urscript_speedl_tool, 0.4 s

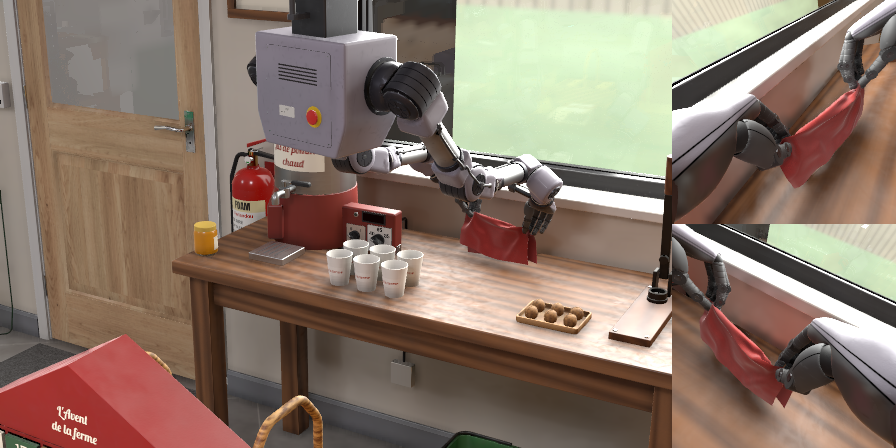R 522 926 2694, -23 95 20, 39 -10 91, 0, tips 15 45 122, 21 57 126, 5 57 126, -11 49 122, -29 50 109. L 385 925 2828, 21 95 -22, -90 11 -42, 0, tips 16 -47 121, 22 -59 125, 5 -57 126, -11 -52 122, -29 -53 109. Base. Camera 1850, 0 32 95, 100 1 0

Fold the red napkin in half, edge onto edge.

speedl(in_tool([0.000, 0.000, 0.000, 0.00, 0.00, 0.00]), a=5) # right
rq_move(255) # right
set_thumb([0.000, 0.000, 0.000]) # right
set_index([0.000, 0.000, 0.000]) # right
set_middle([0.000, 0.000, 0.000]) # right
set_ring([0.000, 0.000, 0.000]) # right
set_little([0.000, 0.000, 0.000]) # right
speedl(in_tool([0.001, -0.003, 0.000, 0.00, 0.00, 0.00]), a=5) # left
rq_move(255) # left
set_thumb([0.000, 0.000, 0.000]) # left
set_index([0.000, 0.000, 0.000]) # left
set_middle([0.000, 0.000, 0.000]) # left
set_ring([0.000, 0.000, 0.000]) # left
set_little([0.000, 0.000, 0.000]) # left
set_base([0.000, 0.000, 0.000])
